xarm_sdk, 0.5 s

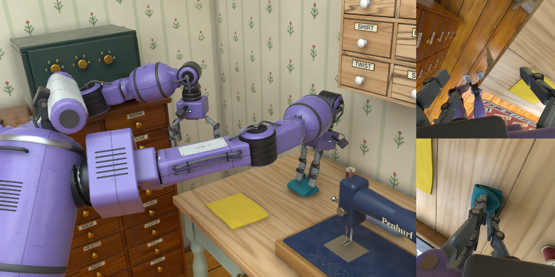R 518 -646 46, -27 22 -94, 72 -60 -35, 9. L 547 -270 137, 0 0 -100, 0 -100 0, 128. Camera -704 -678 714, 88 26 -39, 25 -97 -7
right.set_servo_cartesian([517.7, -645.6, 46.3, -159.7, -0.2, 50.4])
right.set_gripper_position(60)
left.set_servo_cartesian([546.6, -269.7, 136.7, 179.9, -0.2, 0.1])
left.set_gripper_position(850)

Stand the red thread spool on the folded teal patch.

right.set_servo_cartesian([518.0, -646.0, 46.3, -159.8, -0.2, 50.4])
right.set_gripper_position(94)
left.set_servo_cartesian([546.5, -269.6, 136.7, 179.9, -0.2, 0.1])
